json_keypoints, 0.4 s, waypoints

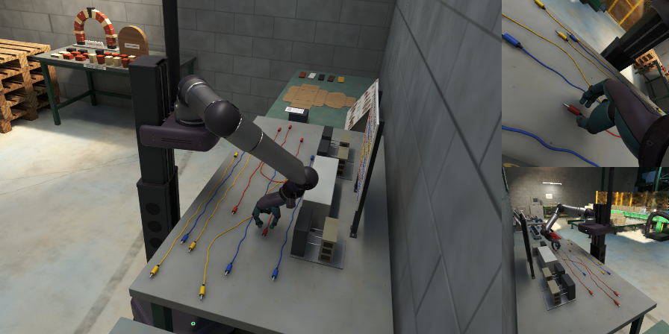R 365 -209 35, 0 -1 -100, -99 15 0, 24, tips 15 27 124, 24 66 125, 6 66 125, -10 40 66, -21 40 59. Base. Camera 400 -1215 855, -9 86 -51, 99 13 5
{"arm": {"points": [365.5, -207.8, 154.9, 387.1, -212.0, 34.9, 343.2, -205.3, 34.9], "thumb": [15.0, 26.9, 124.2], "index": [23.5, 66.4, 125.5], "middle": [6.2, 66.3, 125.3], "ring": [-10.1, 40.4, 65.6], "little": [-21.1, 39.5, 59.4]}, "base": [0.0, 0.0, 0.000]}

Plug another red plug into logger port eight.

{"arm": {"points": [366.7, -208.1, 132.9, 389.1, -211.9, 13.0, 345.2, -204.9, 12.8], "thumb": [15.3, 26.6, 124.3], "index": [23.6, 67.1, 125.6], "middle": [6.4, 66.2, 125.2], "ring": [-10.1, 40.5, 64.9], "little": [-20.7, 39.5, 59.4]}}
